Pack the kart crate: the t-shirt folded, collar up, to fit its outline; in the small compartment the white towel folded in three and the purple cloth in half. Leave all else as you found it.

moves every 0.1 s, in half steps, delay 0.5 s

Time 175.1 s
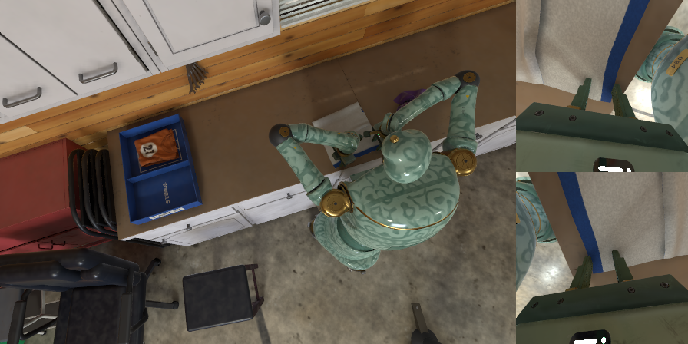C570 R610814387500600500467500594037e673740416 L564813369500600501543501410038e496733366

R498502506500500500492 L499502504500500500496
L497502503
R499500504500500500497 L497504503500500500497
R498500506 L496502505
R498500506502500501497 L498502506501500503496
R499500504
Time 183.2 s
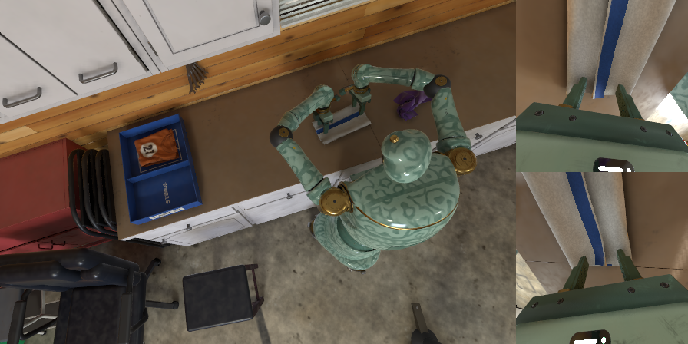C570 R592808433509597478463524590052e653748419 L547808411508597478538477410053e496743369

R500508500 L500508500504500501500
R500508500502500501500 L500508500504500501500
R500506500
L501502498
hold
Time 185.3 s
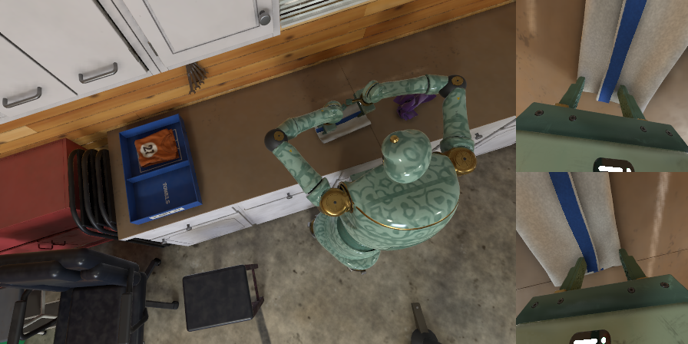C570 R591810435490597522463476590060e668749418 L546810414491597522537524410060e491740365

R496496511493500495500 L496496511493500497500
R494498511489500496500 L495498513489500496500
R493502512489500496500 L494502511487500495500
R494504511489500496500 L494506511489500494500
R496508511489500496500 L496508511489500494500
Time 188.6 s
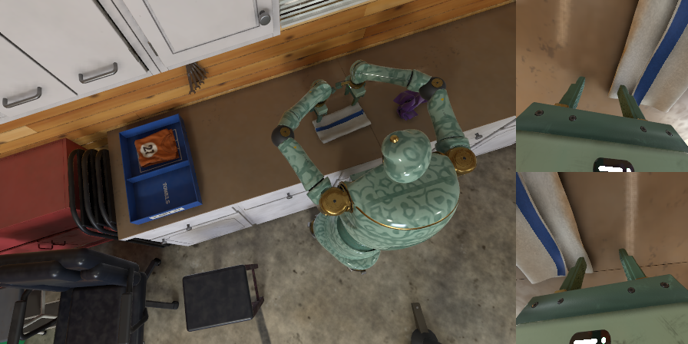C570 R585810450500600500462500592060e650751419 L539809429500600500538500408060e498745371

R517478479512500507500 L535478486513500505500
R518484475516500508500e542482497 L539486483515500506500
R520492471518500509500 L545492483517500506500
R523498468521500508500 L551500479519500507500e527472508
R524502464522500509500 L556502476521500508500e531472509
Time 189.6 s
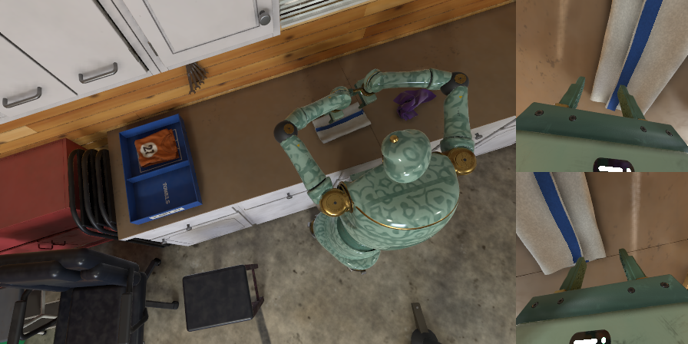C570 R592802440490597524463474589060e670744417 L556802423490597523538525411060e504733371

R503512493507498503500 L508512495506500502500
R502514494506500502500 L508514497504500501500
R501514496504500501500 L505514498504500501500
R501514496 L503514497
R501512498502500501500 L501512498
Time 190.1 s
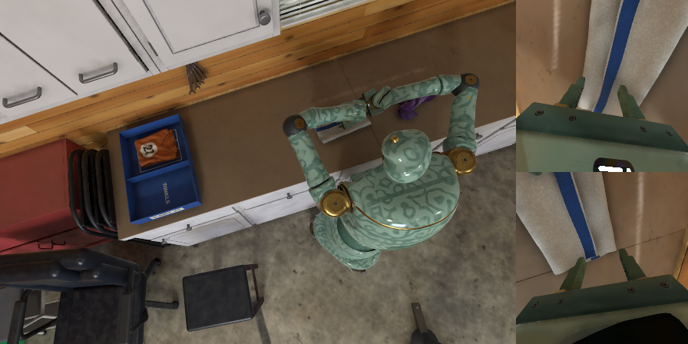C570 R596804433483590540466457584060e677746416 L566804419485592536535539415060e511732374

R501508498 L501508498
hold
hold
hold
R499498502
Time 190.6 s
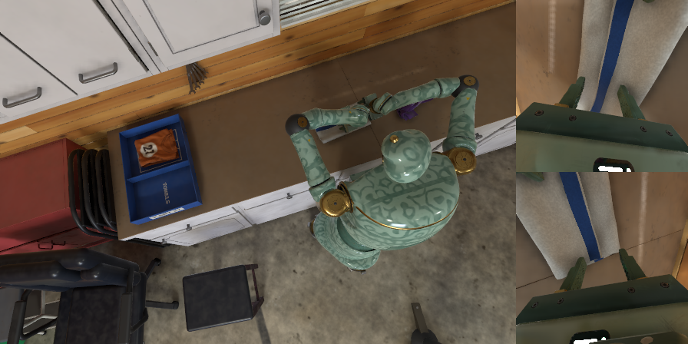C570 R597807432482589543466453582060e677748416 L567808419484591539535543417060e512733375

R499496502
R499496504
R496496505
R495498507
R497498507
R496498509
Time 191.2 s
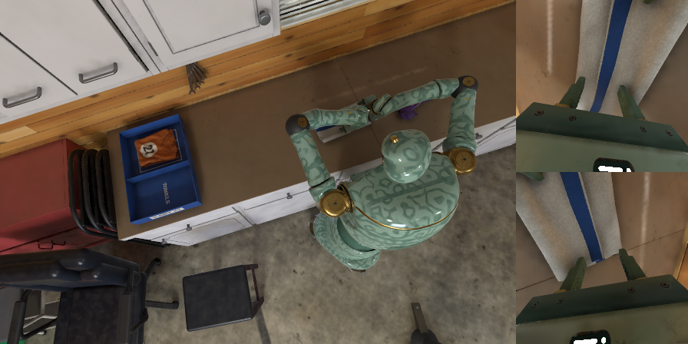C570 R597808432482588543466453582060e677749416 L567808418484591539535542416060e512733375

R496498511
R494500511
R496500511
R496498511498500499500
R496498509496500499500
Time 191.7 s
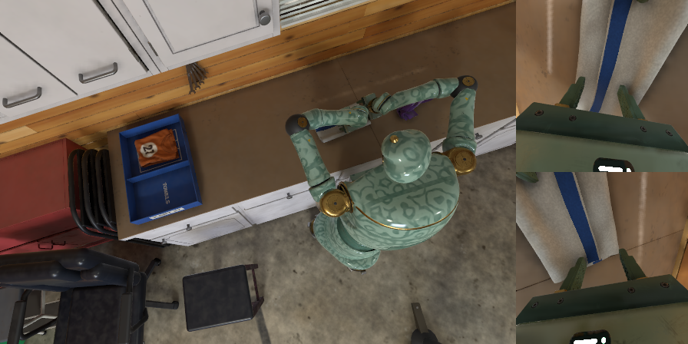C570 R596808434482588543466453582060e677749416 L567808419484591539535542416060e512733375

R495498509494500498500
R496500509493500497500
R496500509491500496500
R497498507489500496500
R496496505486500492500
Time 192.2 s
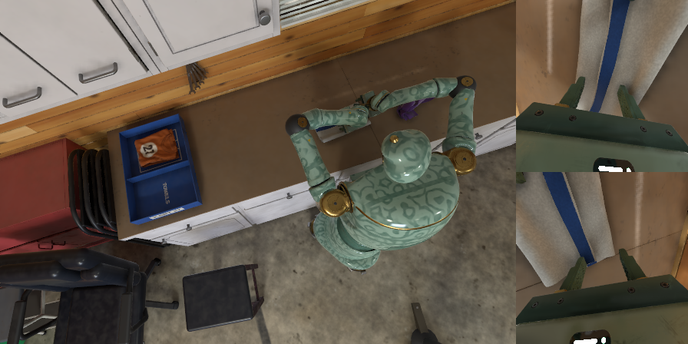C570 R595808437482589542466454582060e675749417 L567808419484591539535542416060e512733375

R496496505484500492500
R499498504489500496500
hold
hold
R500498500500500500500
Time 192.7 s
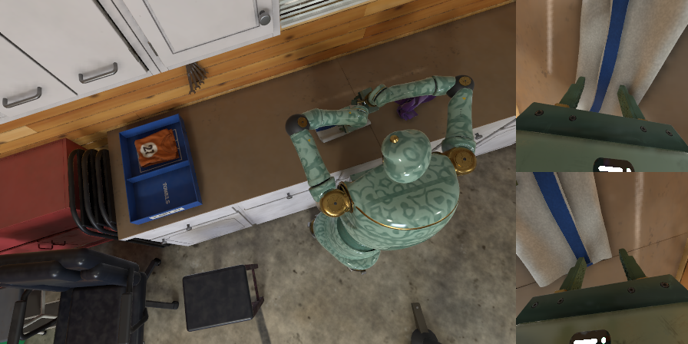C570 R594808439485593535465462586060e673748417 L567808418484591539535542416060e512733375

hold
hold
R499496497 L500498500
R498490495 L498494499498500499500
R497488492 L496492499496500499500
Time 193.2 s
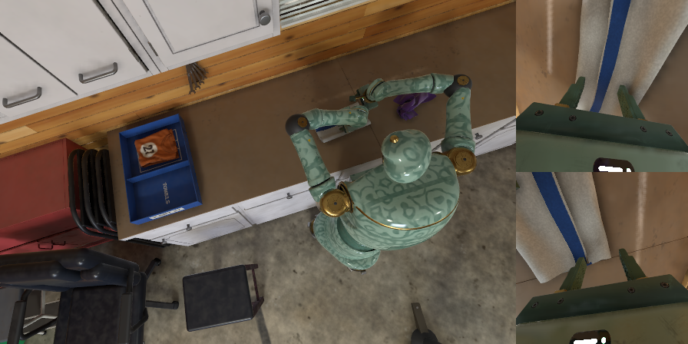C570 R593807440488595529464469588060e671748418 L567808418484591539535542416060e512733375

R494488487 L493492497493500497500
R488492481 L484494496489500496500
R485496473502500501500 L475498493483500494500
R475502458506500502500 L460504487476500491500
R469504446509500504500 L448508485468500488500
R471506453509500504500 L452510486471500487500
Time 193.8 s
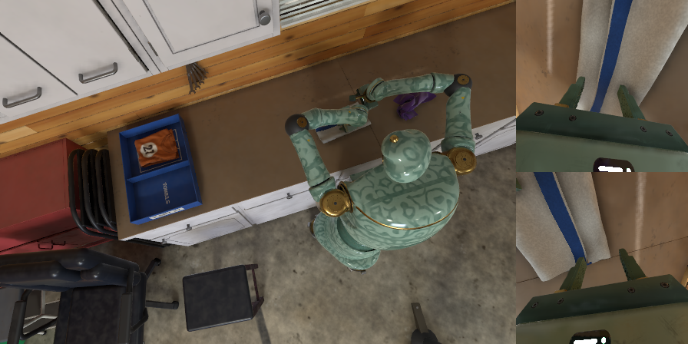C570 R593806439488595529464469588060e671746417 L567807418485592537535540415060e511733375

R479506466509500504500 L468512490478500490500
R486510480507500503500 L482512495483500494500
R490512488505498504500 L490510498486500497500
R492512493505500504500 L494510500493498497500
R495510496504500501500 L496508499496500499500
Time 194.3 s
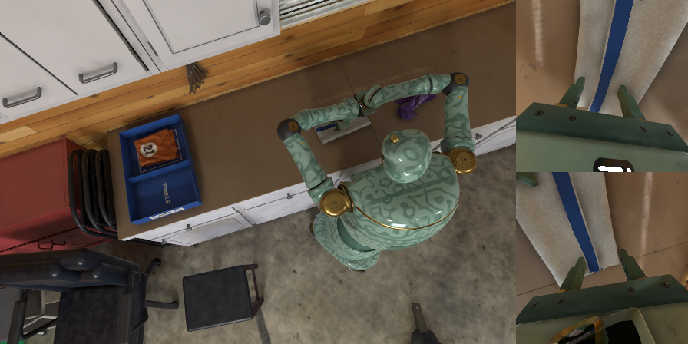C570 R587806429486593533465464586060e665744418 L557808416492598518537519409060e500737370

R499506497 L498504499498500499500
R501502498
hold
hold
L499498504504500501504
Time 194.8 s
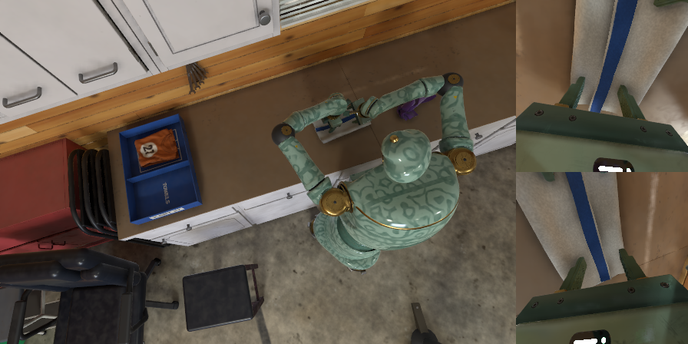C570 R584808426484591539466458584060e662745418 L554811415498600506538506408060e498740370

L497498507507500503510
L496498511507500503500
L496498511506500502505
L495498513
L494498515502500501505
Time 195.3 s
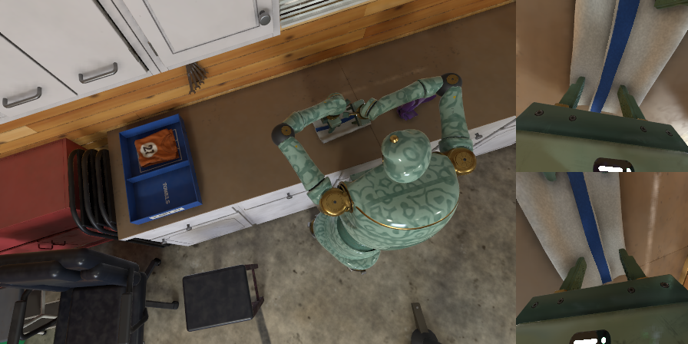C570 R584809426484591539465458584060e662746418 L553811416497600506538506408060e498741370

L494498515
L495500513
L496500511
L496498509
L497498507
